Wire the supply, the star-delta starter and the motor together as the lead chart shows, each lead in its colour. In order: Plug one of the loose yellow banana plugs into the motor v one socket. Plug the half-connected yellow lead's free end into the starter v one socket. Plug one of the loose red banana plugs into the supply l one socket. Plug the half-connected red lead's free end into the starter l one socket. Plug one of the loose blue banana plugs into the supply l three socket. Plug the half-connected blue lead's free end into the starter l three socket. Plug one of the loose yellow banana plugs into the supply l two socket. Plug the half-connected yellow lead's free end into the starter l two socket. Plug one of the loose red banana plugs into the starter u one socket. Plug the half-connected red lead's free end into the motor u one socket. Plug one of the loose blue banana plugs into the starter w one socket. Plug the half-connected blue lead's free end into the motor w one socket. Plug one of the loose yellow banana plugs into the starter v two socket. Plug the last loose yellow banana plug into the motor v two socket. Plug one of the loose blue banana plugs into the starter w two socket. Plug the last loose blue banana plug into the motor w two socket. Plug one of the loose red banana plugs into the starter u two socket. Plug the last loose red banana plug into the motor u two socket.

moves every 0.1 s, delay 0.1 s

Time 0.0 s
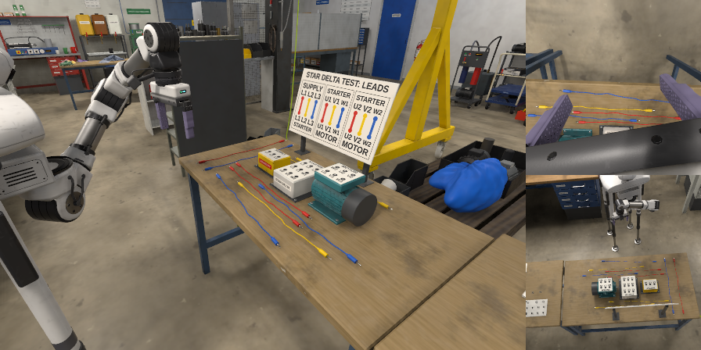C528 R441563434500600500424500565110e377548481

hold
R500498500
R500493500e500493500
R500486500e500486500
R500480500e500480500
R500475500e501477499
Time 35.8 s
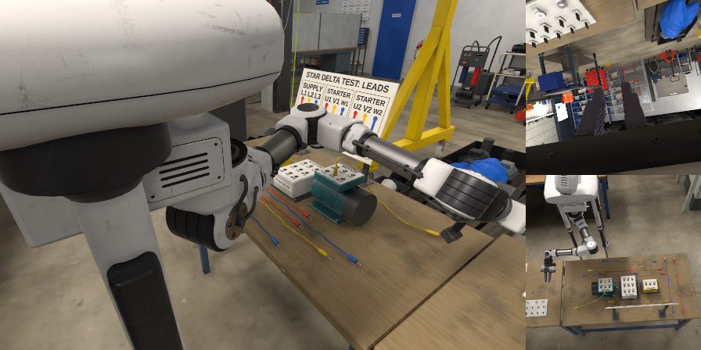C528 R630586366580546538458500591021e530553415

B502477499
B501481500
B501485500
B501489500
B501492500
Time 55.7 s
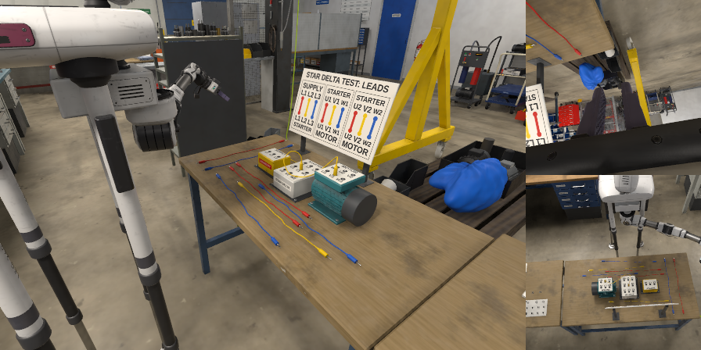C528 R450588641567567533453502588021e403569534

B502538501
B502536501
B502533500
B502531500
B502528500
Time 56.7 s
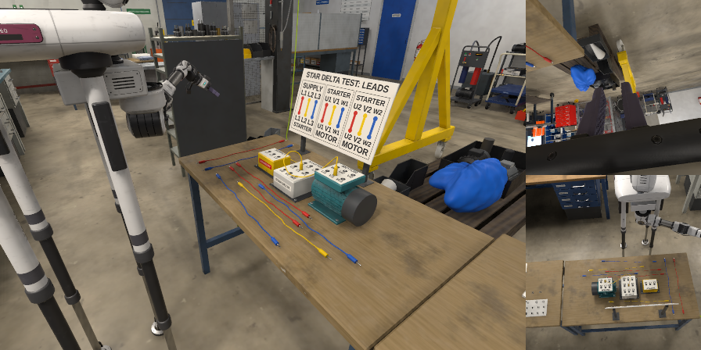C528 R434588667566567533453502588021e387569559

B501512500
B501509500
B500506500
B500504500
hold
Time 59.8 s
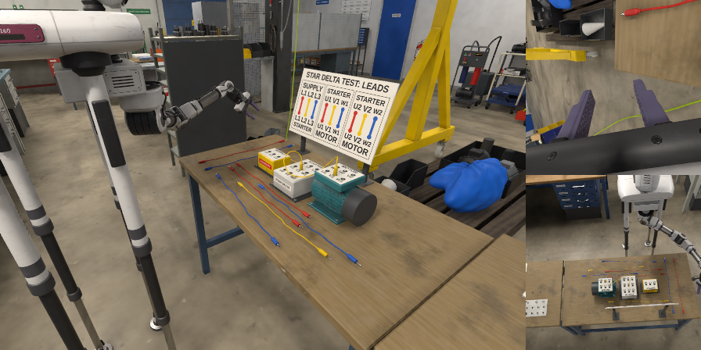C528 R494614647567570526461562432050e404593561

R536515488478478490500
R536514488478478491500
R536514488478478491500
R536514488478479490500e522505496
R534516489479479490500e520505496
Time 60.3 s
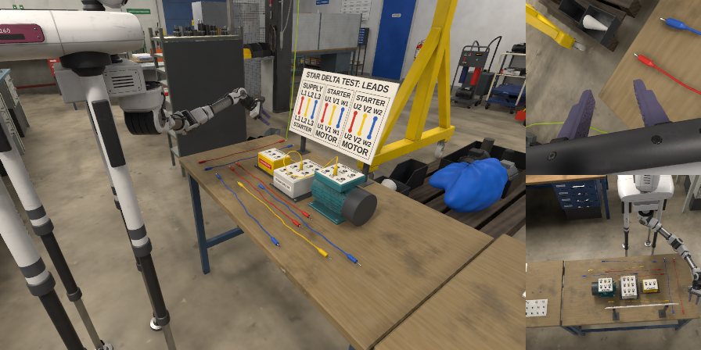C528 R512622641568569525501533406050e415596559

R531518489480481491500
R525521490484484493500
R518523492488487495500
R511523495492492497500
R507521497495496498500
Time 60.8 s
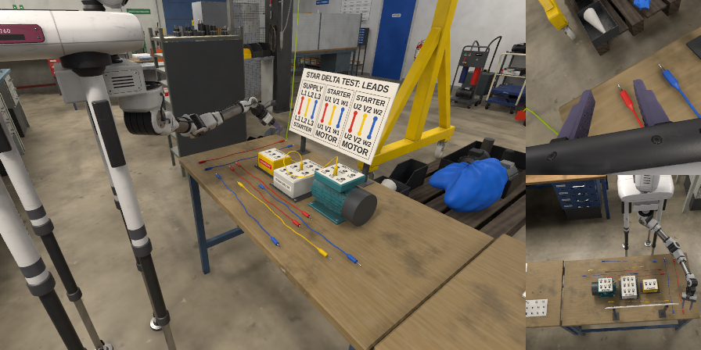C528 R525632636570567525531503405050e423600556

R503516499498498499500
R502511499
hold
hold
R500500501
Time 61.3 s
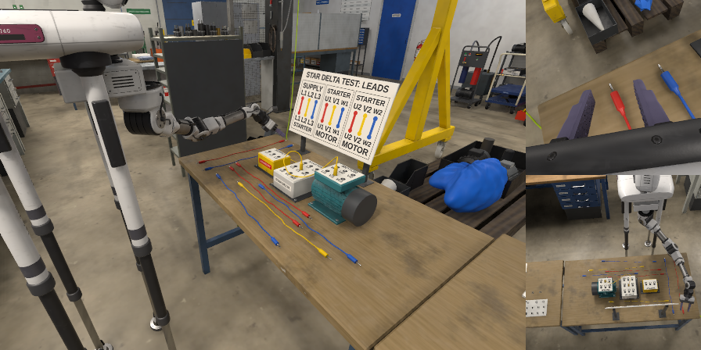C528 R527638636570567525533500406050e425602555

hold
R500500500
R500500500500500500477
R499503500
R500507499
R500511499500501499500
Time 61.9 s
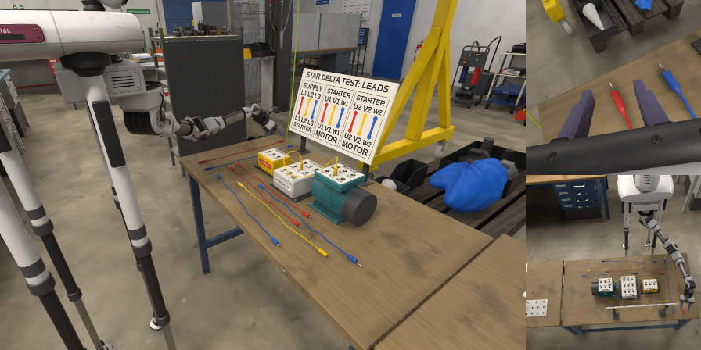C528 R527639636570567525533500406043e425602554

R501513499
R501515499
R502515499
R501513500
R500509501
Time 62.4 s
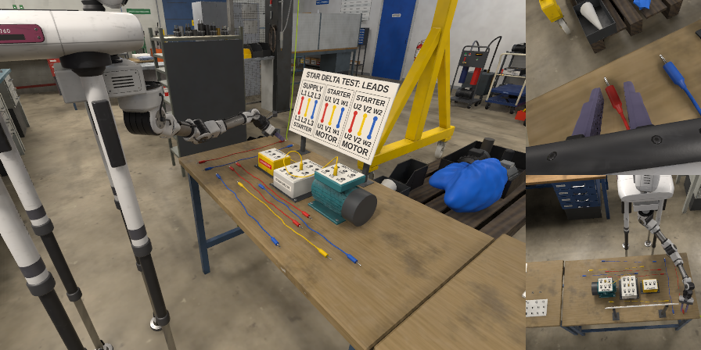C528 R527646635571567524532500405027e427604553

R500505500
R500503500
hold
hold
hold
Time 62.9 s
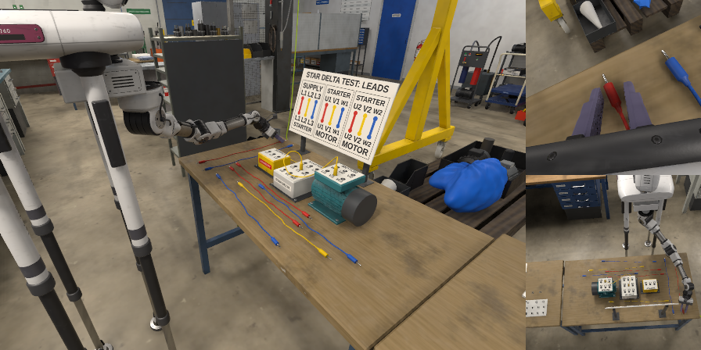C528 R527648636571567524532500405027e427605553

R500500500500500500473
hold
hold
hold
hold
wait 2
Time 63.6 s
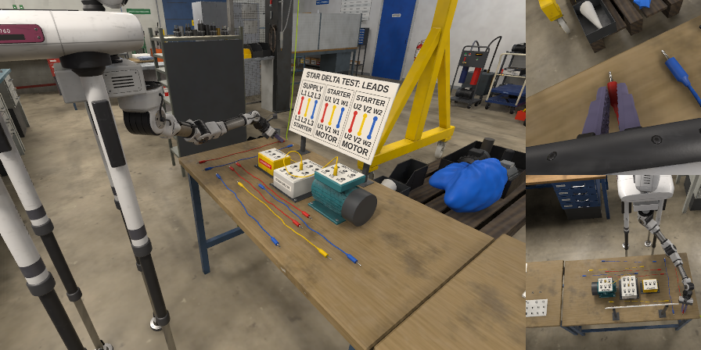C528 R527648635571567524532500405011e427605553

hold
hold
hold
R500499500
R499496500
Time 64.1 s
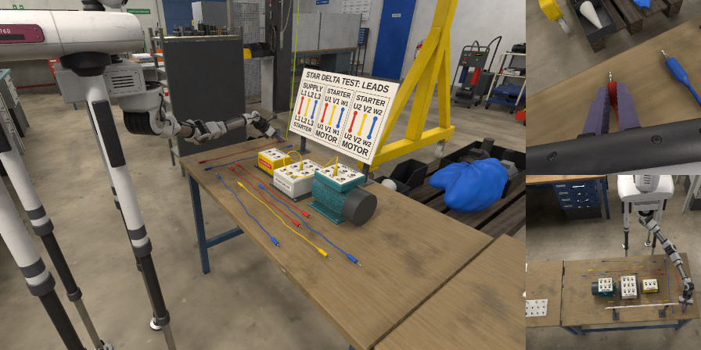C528 R527648635571567524532500405011e427605553

R499490500e496495505
R499484500500501500500
R499478498501502501500
R498474495503503501500
R497472490506506502500
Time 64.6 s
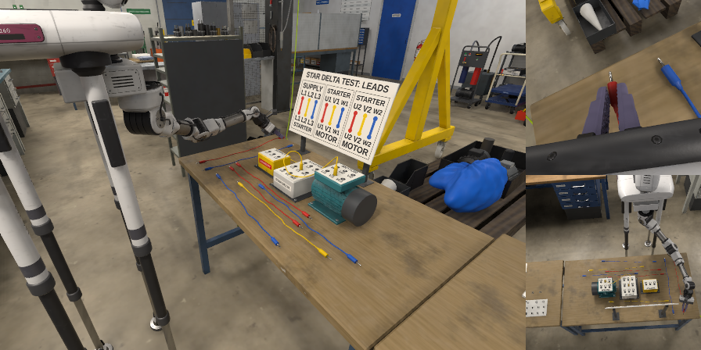C528 R526639635570567524530502405011e424603554

R495474485509510504500
R493480480513515506500
R492486476516518507500e477505501
R492491472518520508500e476506500
R492492471519522508500e476504500
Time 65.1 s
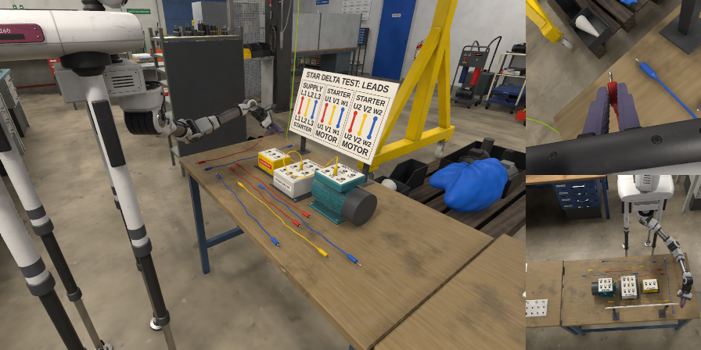C528 R523629624570568522505527404011e413605555

R491493470520523508500
R490494470520523509500
R490494470520523509500
R490494471520522509500
R490494471520522509500e479498500
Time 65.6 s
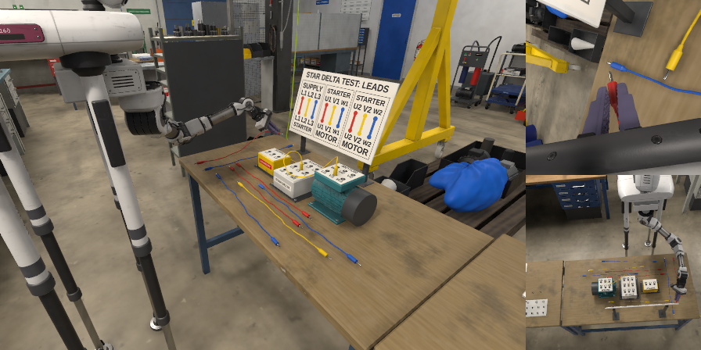C528 R518626609568571520464556425011e402607554

R489494470520523509500e479496501
R489493470520523509500e479494501
R489492470520523508500e481493501
R490492470520522508500e482492501
R489493470520522509500e482490502
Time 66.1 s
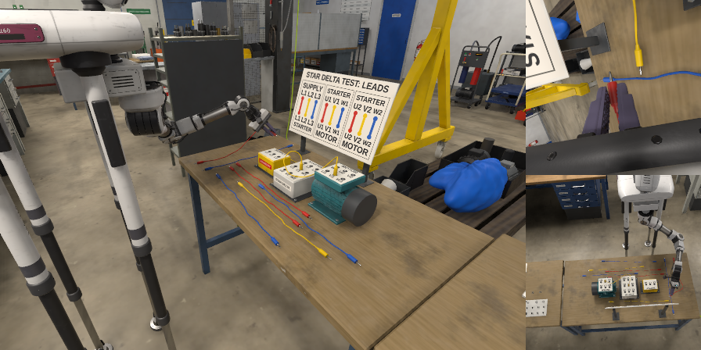C528 R512623594565573520433568469011e392605555

R489493470520522509500e483488503
R489492471520522509500
R490492471520523509500
R489493471520523509500
R489493471520522509500e485482503
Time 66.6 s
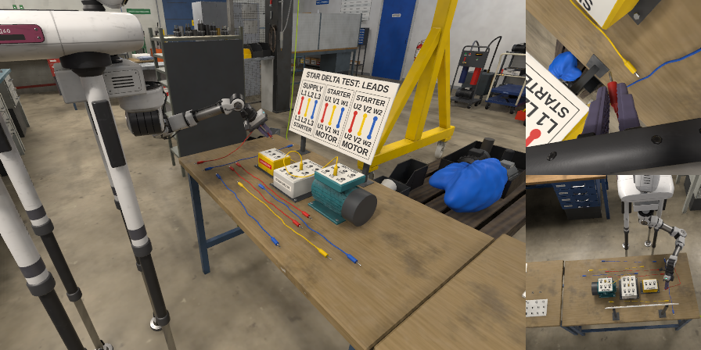C528 R507619579562575522422558522011e384598556

R489493471520522508500e486480503
R490494470520522508500e488480503
R490495470520522509500e490480504
R491493470520522509500e492476505
R492493471520522509500
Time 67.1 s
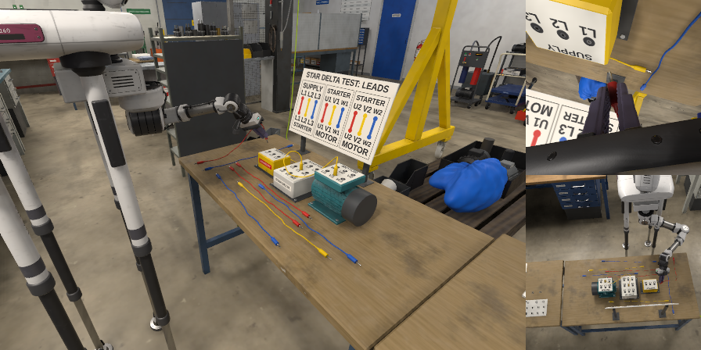C528 R501616564560575526433531567011e378588558

R494492474519521508500
R498495478517519507500
R504498485514515506500
R510502492511512505500
R513507499506507503500
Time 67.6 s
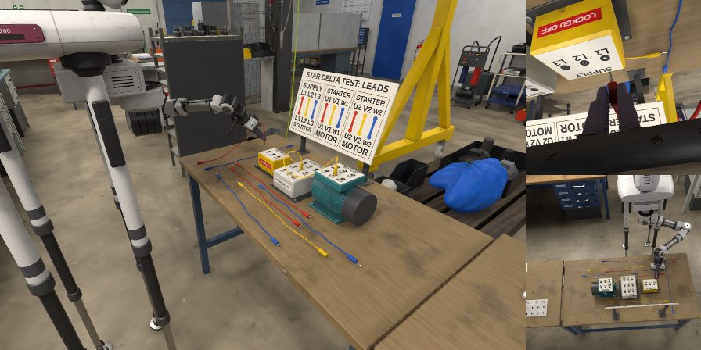C528 R501614555560575529455501589011e379579560

R513510503503504501500e511500503
R509512504e507503501
R506511502e504502501
R503508501e503504500
R501506500
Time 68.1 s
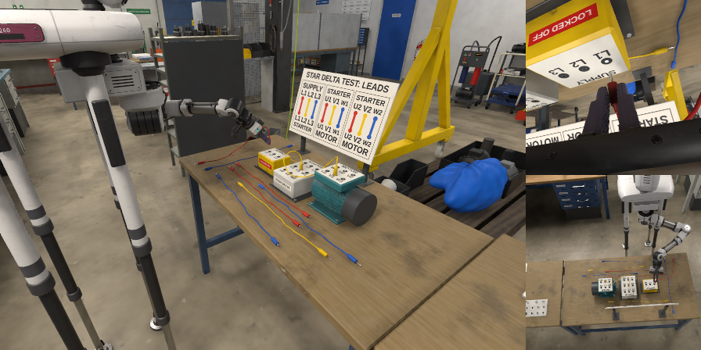C528 R506619556560574529458499591011e383580561

hold
hold
hold
hold
hold
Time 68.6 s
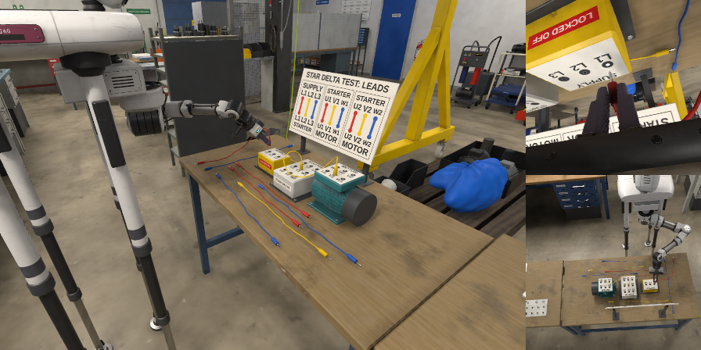C528 R506620556560574529458499591011e383581561

R501502500501501501500
R502504499
R502505499501501501500
R501505499
R501506500
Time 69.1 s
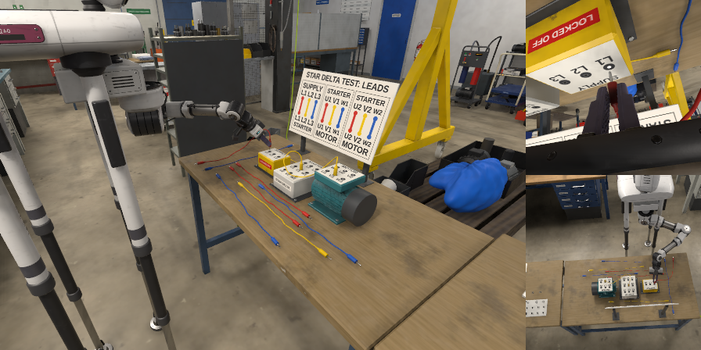C528 R506621556560575529459497591011e384581561

R501507501500501500500
R500506500
R499506500
R499508500
R501508501
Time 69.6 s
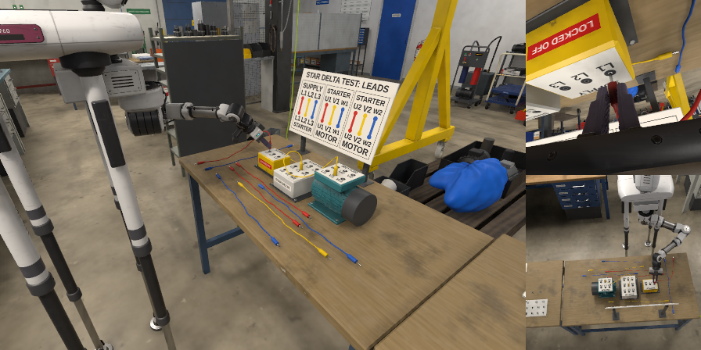C528 R506624555560575528460497592011e384583561

R500507501
R500508500
R500508500
R500509500
R501511500
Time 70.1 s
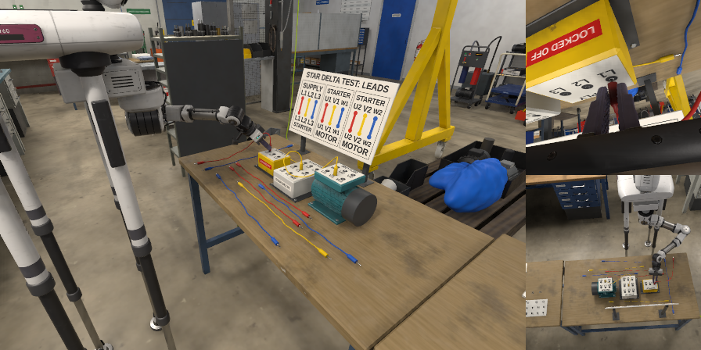C528 R506626555561574529460497592011e383585560

R501512500
R501513501
R501511501
hold
R501508501
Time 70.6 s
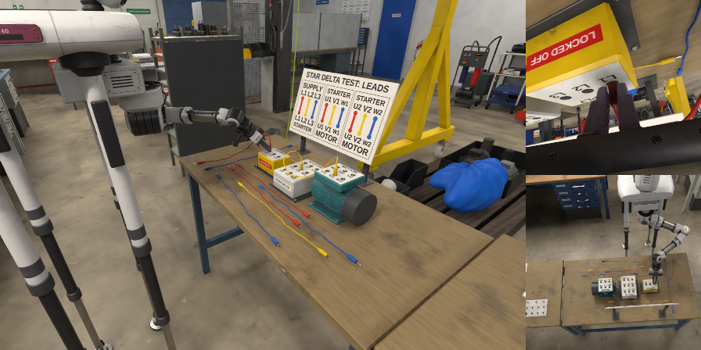C528 R506627555562573529460497592011e383586560

R500506501
R500503501
R500501500
R501499500e505494502
R501497501e503493502
hold
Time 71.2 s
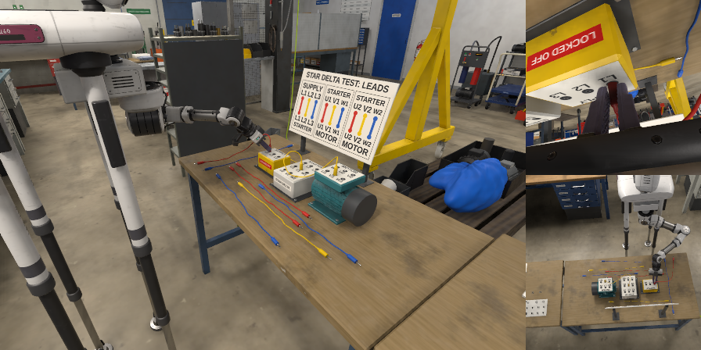C528 R506627555560575528460497592011e384584561

R501498501
hold
hold
R500500500500500500500
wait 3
R500500500500500500515
R500500500500500500510
hold
hold
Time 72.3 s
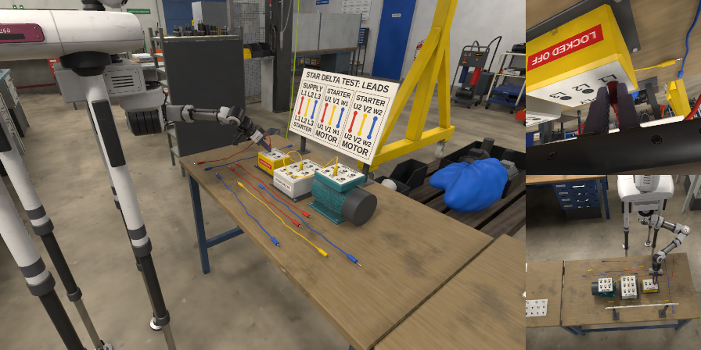C528 R506627555560575528460498592013e384584561

hold
hold
R500499500
R499497500501500500500
R497492499
R493486497
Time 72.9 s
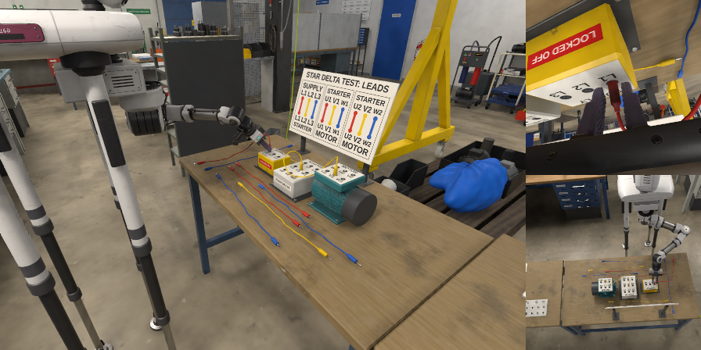C528 R506626555560575528460497592021e383583561

R488479495
R484471493
R480464491e484479498
R476461490e479473497
R473463490499500503500
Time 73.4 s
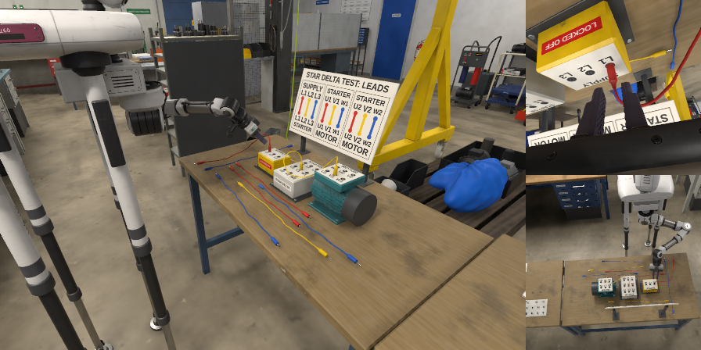C528 R499613552560575529460497592021e376575560

R469473493497500507500
R466484498494500512500
R460498503491499518500
R456508507489499523500
R453518511487499527500
